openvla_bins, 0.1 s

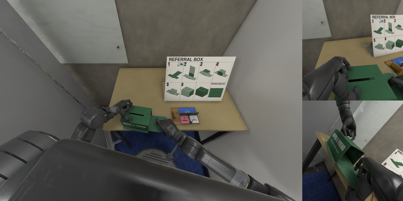R 55 167 627, -27 21 94, -54 -84 3, 29, tips 16 17 107, 16 77 108, 6 43 75, -10 40 67, -21 39 60. L -110 66 591, 60 44 67, 1 83 -56, 38, tips 16 -10 113, 15 -83 114, 6 -43 75, -10 -40 66, -21 -39 59. Base. Head 14 55. Camera 1421, 0 -57 -82

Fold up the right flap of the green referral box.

128 122 124 126 127 127 75 128 128 128 128 128 128 128 128 128 128 128 128 128 128 128 128 128 128 128 128 128 98 128 128 128 128 128 128 128 128 128 128 128 128 128 128 128 128 128 128 128 128
